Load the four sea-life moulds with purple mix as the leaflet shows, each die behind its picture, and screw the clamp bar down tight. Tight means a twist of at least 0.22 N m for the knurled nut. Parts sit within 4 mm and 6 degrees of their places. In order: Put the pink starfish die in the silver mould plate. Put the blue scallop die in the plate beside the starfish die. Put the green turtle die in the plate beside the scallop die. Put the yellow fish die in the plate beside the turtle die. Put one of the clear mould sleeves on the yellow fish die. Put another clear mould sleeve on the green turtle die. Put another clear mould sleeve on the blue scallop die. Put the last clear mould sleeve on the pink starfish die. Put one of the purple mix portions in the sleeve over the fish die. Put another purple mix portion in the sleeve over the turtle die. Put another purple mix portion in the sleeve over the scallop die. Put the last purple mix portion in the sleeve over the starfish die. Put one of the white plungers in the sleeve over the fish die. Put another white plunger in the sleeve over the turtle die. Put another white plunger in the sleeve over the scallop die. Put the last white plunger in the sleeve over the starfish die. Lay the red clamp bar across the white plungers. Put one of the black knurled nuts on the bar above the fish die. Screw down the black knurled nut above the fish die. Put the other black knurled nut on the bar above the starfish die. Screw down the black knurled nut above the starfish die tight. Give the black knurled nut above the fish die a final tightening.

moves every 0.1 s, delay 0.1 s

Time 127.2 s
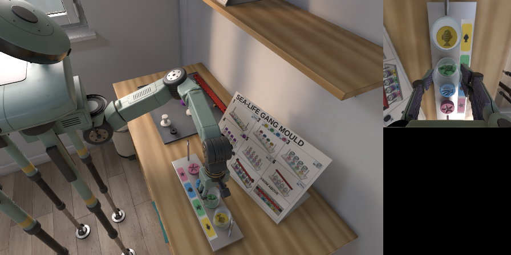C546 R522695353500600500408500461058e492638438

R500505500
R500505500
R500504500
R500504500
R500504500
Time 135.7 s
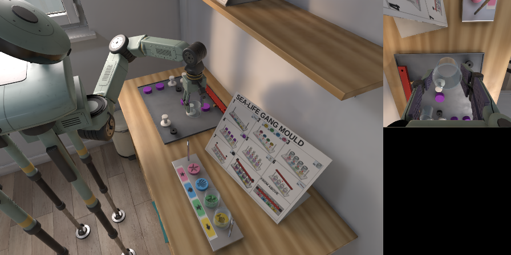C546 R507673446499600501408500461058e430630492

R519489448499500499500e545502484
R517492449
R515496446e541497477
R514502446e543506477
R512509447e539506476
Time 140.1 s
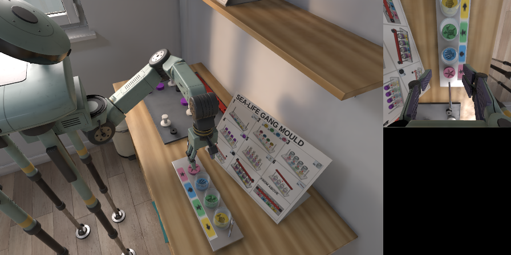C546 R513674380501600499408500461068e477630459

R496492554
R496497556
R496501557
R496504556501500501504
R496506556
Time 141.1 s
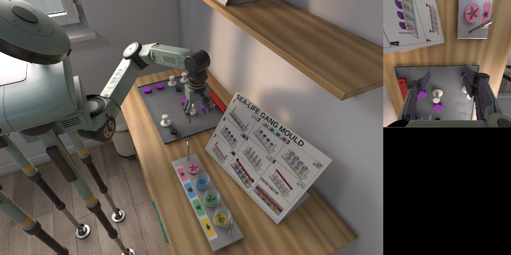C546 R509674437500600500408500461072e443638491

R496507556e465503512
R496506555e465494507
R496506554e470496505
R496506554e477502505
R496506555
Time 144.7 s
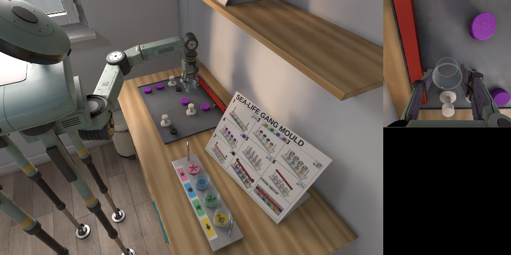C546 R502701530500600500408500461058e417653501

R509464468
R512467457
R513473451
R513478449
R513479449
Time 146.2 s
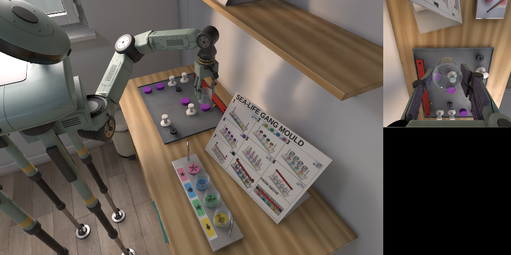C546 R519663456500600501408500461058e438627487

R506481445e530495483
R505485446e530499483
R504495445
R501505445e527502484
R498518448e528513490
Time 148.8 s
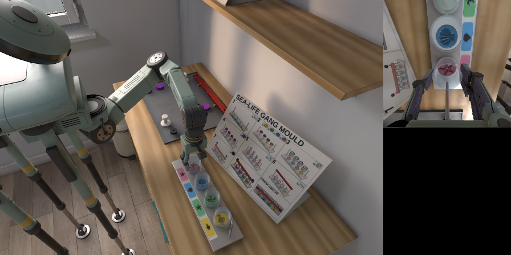C546 R506696389500600500408500461058e471639472

R500506500
R500505500
R500503500
R500501500500500500514
R500500500500500500510
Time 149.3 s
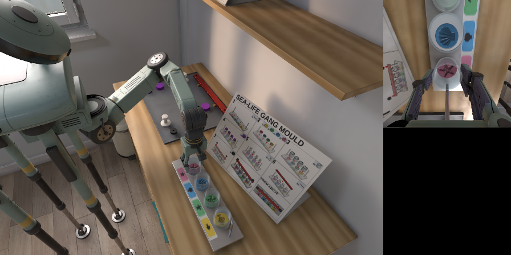C546 R506699389500600500408500461058e472640473

R500499500
hold
hold
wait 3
R500491501
R499480502
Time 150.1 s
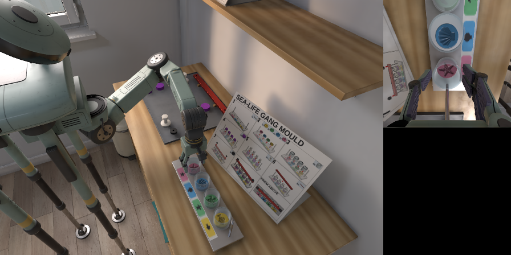C546 R506698389500600500408500461068e472640473

R497465504
R494457508
R489462519
R484474532
R481490543
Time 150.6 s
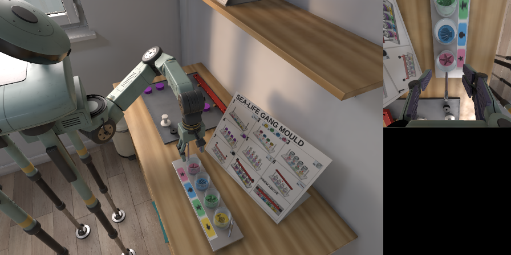C546 R503682393501600500408500461068e466634475

R482500550
R484506553
R487508554501500501503
R489509554e452510524
R492509555500500501497e450507520
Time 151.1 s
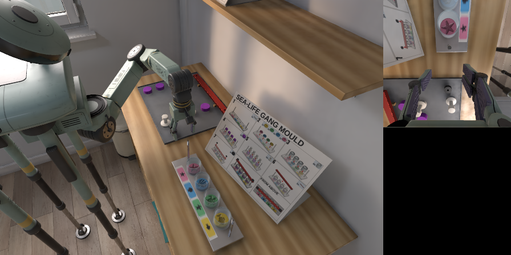C546 R495681418501600500408500461068e445641491

R494508554e450502515
R496508556501500500493e452502511
R497508556e458503507
R499508554e462498503
R500508555e467499502
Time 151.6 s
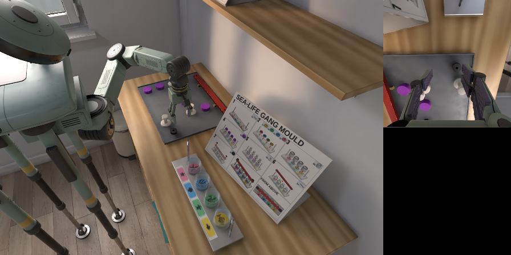C546 R492685446500600500408500461064e420644498

R501508554e475507503
R502508554e482511503
R503509554e483502500
R503510553e486495498
R504512552e491501500
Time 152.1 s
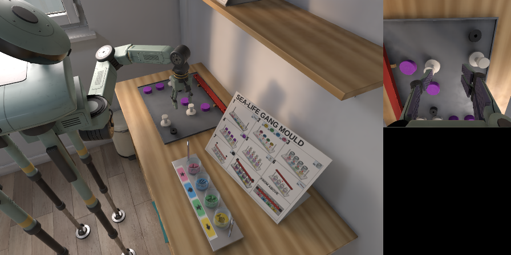C546 R492689475500600499408500461064e407646500

R505519548e496509502
R505525541e499513503
R504525531e500513503
R503520520e500512503
R502513510
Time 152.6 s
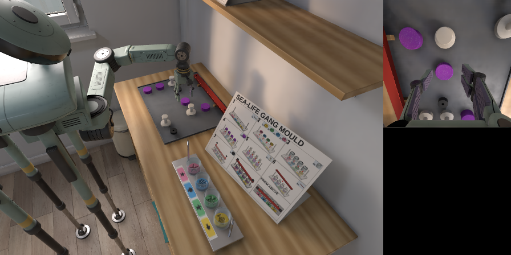C546 R494699498500600499408500461064e404650500

R501506503
hold
R500501500
hold
hold
R500503500
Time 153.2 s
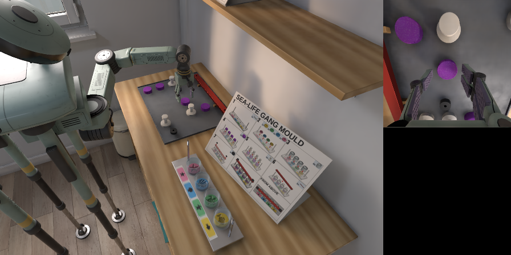C546 R494703501500600500408500461064e404652501

R500506499
R500508499
R500507500500500500478
R500505500
R501502500
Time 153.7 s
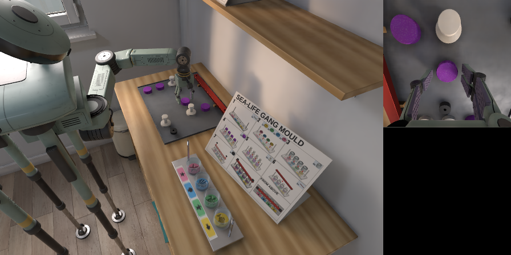C546 R494706501500600500408500461064e404653501

hold
hold
hold
hold
R500500500500500500494
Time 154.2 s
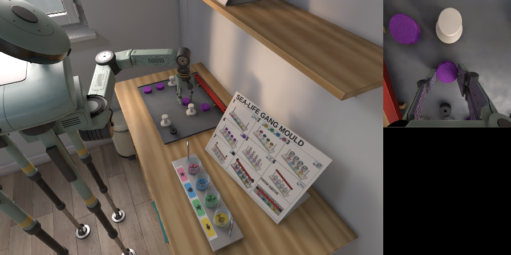C546 R495706501500600500408500461046e405653501

hold
hold
R501490497
R502479493
R503465487
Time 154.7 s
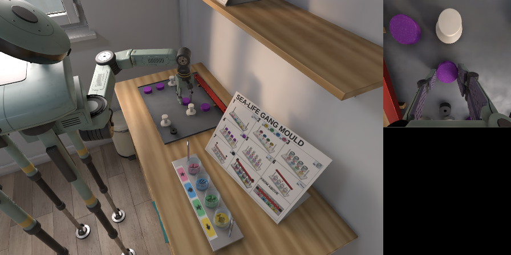C546 R495705500500600500408500461046e405653501

R503457480
R506457470
R508464460
R511474452
R511483449
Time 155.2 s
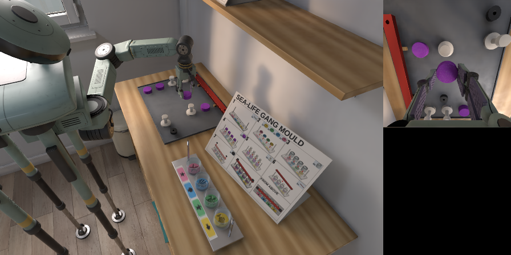C546 R497685487500600501408500461046e409642498

R512489445
R512491445
R512492443
R511492444
R511492445
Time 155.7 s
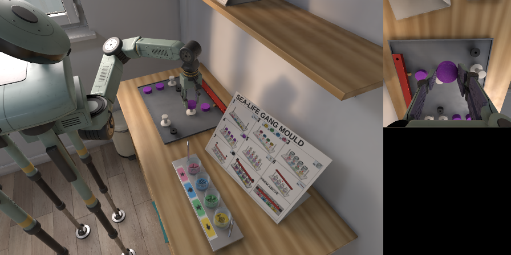C546 R503679459500600501408500461046e422634495

R512492445e538499490
R512493446e541501488
R512493444e541497484
R512492445e544500481
R512492444e544500478
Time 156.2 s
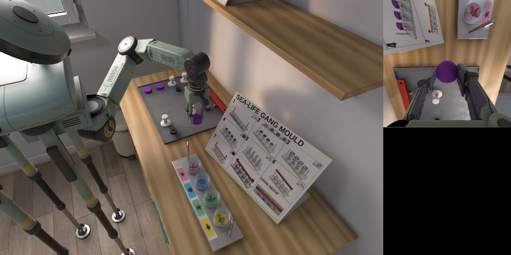C546 R510675430500600501408500461046e442630487

R512494446e540496474
R511494445e543502471
R511496444e543504468
R512500443
R512503444
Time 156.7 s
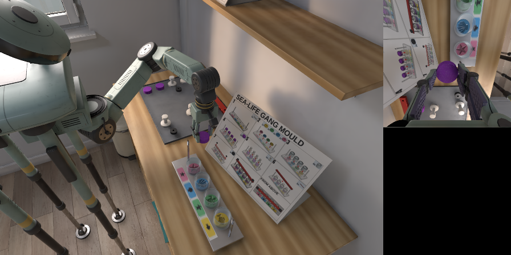C546 R516671401500600500408500461046e465630473

R512504445e534503461
R512505444e536511458
R512506445e531509457
R512506444
R512505444
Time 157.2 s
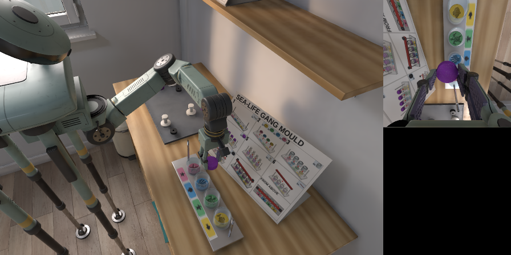C546 R522673372499600501408500461046e483631451

R512507446
R512509446
R511518451
R509526459499500499500
R507529473
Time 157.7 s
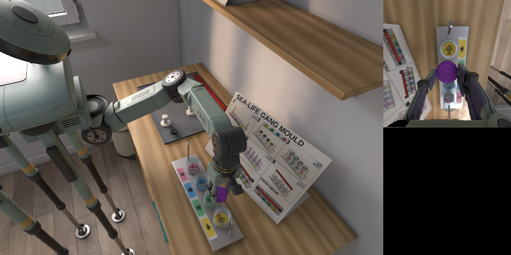C546 R528678343499600501408500461046e493633425

R504525485
R502516495
R501507499
R501502501
hold
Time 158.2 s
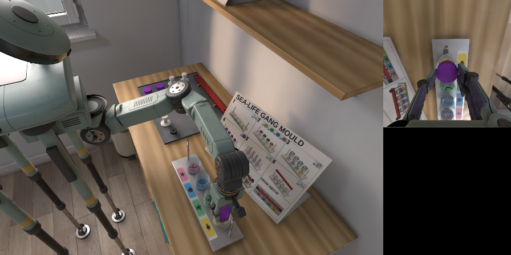C546 R529689335500600500408500461046e495638418

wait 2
R500501500
R500502500
R500504501
R500504501
R500505500
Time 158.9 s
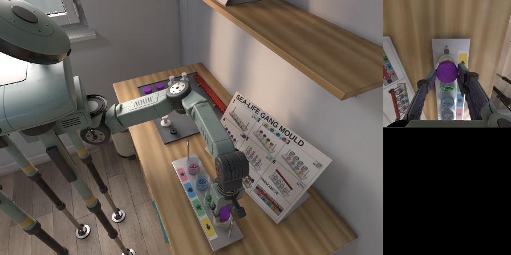C546 R530690336500600500408500461046e496639419

R500505500
R500505500
R500505500
R500504500
R500503500
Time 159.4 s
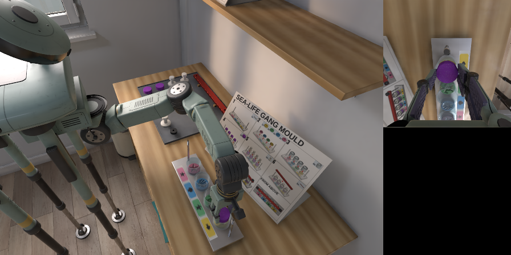C546 R530692336500600500408500461046e496640419

R500501500500500500514
R500500500500500500509
R500499500
hold
hold
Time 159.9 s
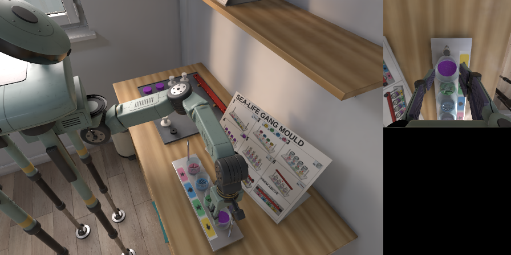C546 R530693336500600500408500461055e496640419

hold
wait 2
R499490502
R499479506500499500500
R497468516500498500500
R495466528500497500500
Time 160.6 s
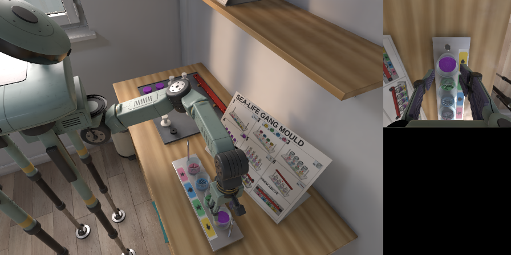C546 R529687337500600500408500460055e495638420

R492472541500496500500
R491480551500495500500
R490488555500494501500
R490491557500494501500
R490493557501494501500
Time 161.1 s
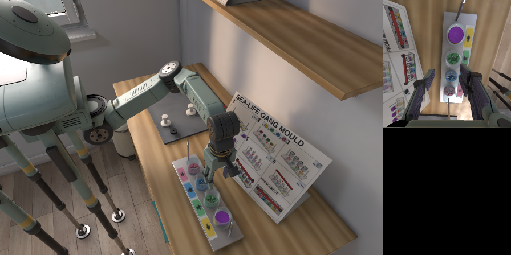C546 R525675361501600499412500452055e488631439

R491493556501494501504
R491492557501494501500
R492493556500494501500
R492493558500494501500
R493493557500494501500
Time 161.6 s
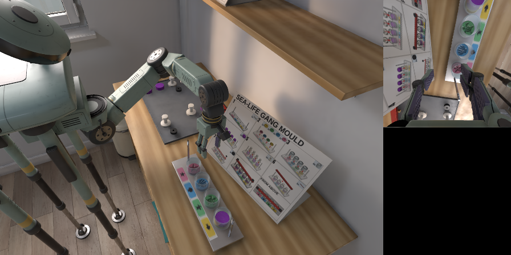C546 R520671391501600499418500443059e474630463

R493493556501494500500
R494494556501494500503
R494497556501494501500e471510528
R495501558500494501503
R496506556500494500500
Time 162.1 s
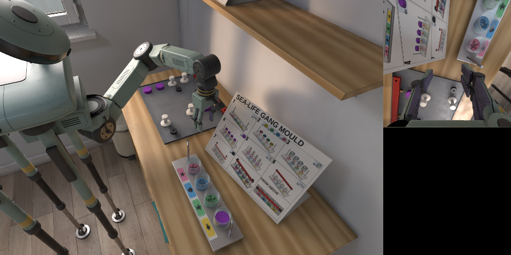C546 R516669420500600499424500435063e457633481

R497510557501494500500
R498513554501495501500
R499515555501494501500e467501514
R500515556501494500500e468498511
R501514557501494499500e473503510
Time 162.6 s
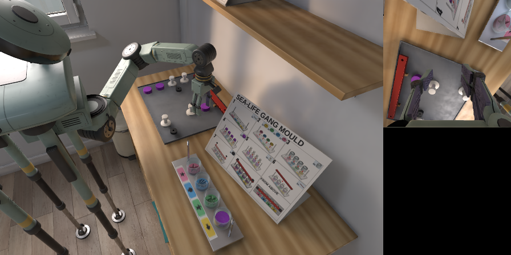C546 R515675450500600500432500427063e442639492

R503515555500494500500
R506517554500494500500
R508521552501495500500
R510527547501495500500
R510536538501496500500
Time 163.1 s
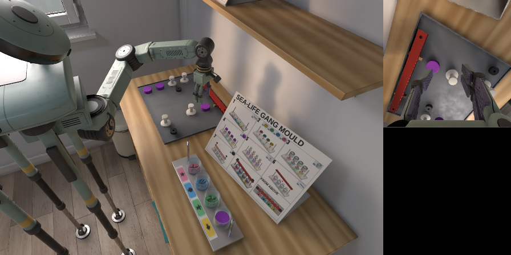C546 R518684478500600500439499420063e432644496

R509541526501497499500
R507539516
R505529508
R503516503500500500500
R501507501
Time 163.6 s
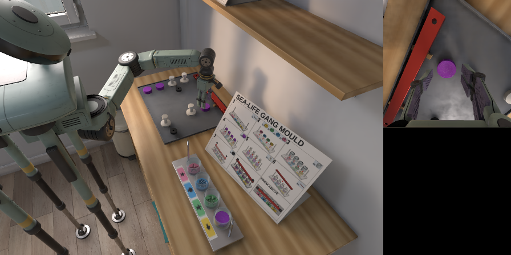C546 R521702489500600500443500418063e432653499

R500502500
hold
hold
R500503499
R500506498
R500508499
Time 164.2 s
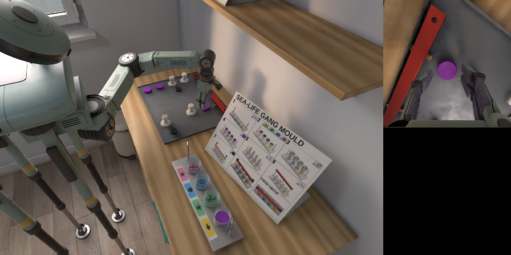C546 R521703489500600500443500418063e432654499

R500508500500500500479
R500505501
R501502501
hold
hold
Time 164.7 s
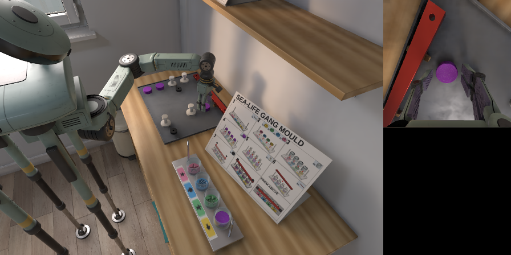C546 R521706489500600500443500418063e432656499

hold
hold
hold
hold
R500491497
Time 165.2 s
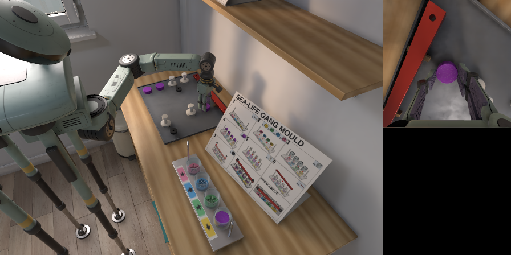C546 R521706489500600500443500418046e432656499

R500480493500500500494
R500468484500502500500
R500462475500503500500
R500462466500504500500
R500465459500504500500
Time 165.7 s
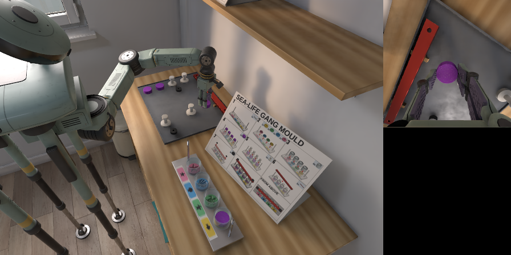C546 R522695482500600500441500419046e434650497

R500468455500505500500
R500470455500505501500
R500470454499505501500
R500471454499505500500
R500472453500505500500
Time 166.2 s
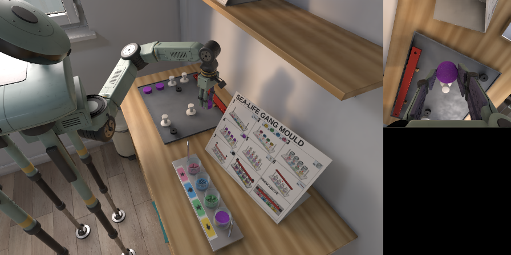C546 R522677459500600500434500425046e441639492

R500474453500505500500
R500478449499506500500
R500484448499506500500
R500492447500506500500
R500499445500506500500
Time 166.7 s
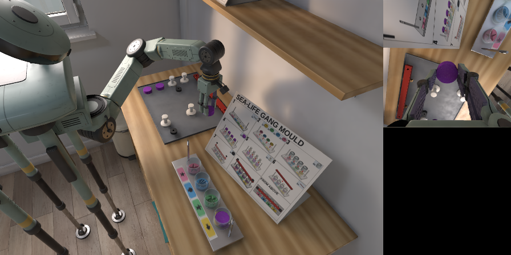C546 R521665434500600500427500432046e451630483

R500505445500506500500
R500508447499506500500
R500510446499506500500
R500511446499506500500
R500510445499506500500
